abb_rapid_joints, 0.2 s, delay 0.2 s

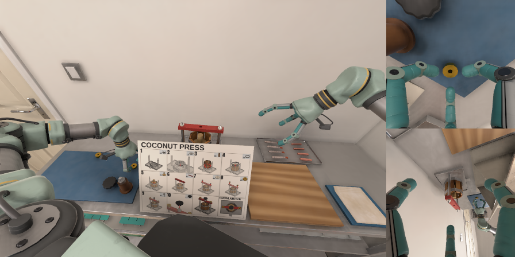R joints 90 23 -75 60 -101 99 37, 629 -63 284, 0 56 -83, -86 42 28, 130, tips 0 -73 147, 63 36 147, -63 36 147. L joints 66 84 -90 106 -123 81 92, 354 499 41, 0 0 -100, -1 100 0, 43, tips 0 30 132, 26 -15 132, -25 -15 133. Torso joints 441. Base. Head 26 40. Camera 103 39 636, 69 33 -65, 44 -90 0
T_ROB_R: MoveAbsJ [89.8,23.1,-74.5,60.1,-101.2,99.0,37.2], vmax, fine, tool0;
T_ROB_R: g_MoveTo 129.6;
T_ROB_R: Set_thumb [0.0,-73.0,146.7];
T_ROB_R: Set_index [62.7,36.3,147.1];
T_ROB_R: Set_middle [-63.3,36.3,146.9];
T_ROB_L: MoveAbsJ [66.2,83.5,-89.8,106.1,-122.7,80.9,92.0], vmax, fine, tool0;
T_ROB_L: g_MoveTo 43.3;
T_ROB_L: Set_thumb [0.0,29.7,132.3];
T_ROB_L: Set_index [25.8,-14.8,132.2];
T_ROB_L: Set_middle [-25.5,-14.9,132.8];
Set_torso [441.3];
Set_base [0.0,0.0,0.0];
Set_head [25.8,40.1];

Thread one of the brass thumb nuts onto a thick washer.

T_ROB_R: MoveAbsJ [89.9,23.1,-74.5,60.2,-101.2,99.0,37.2], vmax, fine, tool0;
T_ROB_R: g_MoveTo 129.3;
T_ROB_R: Set_thumb [0.0,-73.3,146.0];
T_ROB_R: Set_index [62.5,36.5,146.7];
T_ROB_R: Set_middle [-62.7,36.6,146.8];
T_ROB_L: MoveAbsJ [67.2,81.5,-96.0,103.7,-121.9,74.5,94.9], vmax, fine, tool0;
T_ROB_L: g_MoveTo 43.1;
T_ROB_L: Set_thumb [0.0,29.6,132.3];
T_ROB_L: Set_index [25.8,-14.9,132.1];
T_ROB_L: Set_middle [-25.6,-15.1,132.9];
Set_base [-0.1,0.1,0.0];
